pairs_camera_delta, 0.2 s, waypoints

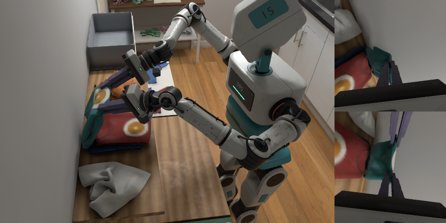R -235 -89 1148, -85 53 0, -41 -65 -64, 9. L -220 -9 1059, -89 12 44, -41 -65 -64, 9. Base. Camera 2006, 0 -75 -66

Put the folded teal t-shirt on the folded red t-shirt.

R: position x=+11 y=+6 z=+8 rotation rx=+0.4 ry=+0.4 rz=-0.4 grip=-1 | L: position x=+12 y=+6 z=+8 rotation rx=+0.1 ry=+0.2 rz=-0.3 grip=-1 | base forward=-1 left=+0 turn_left=+0.0
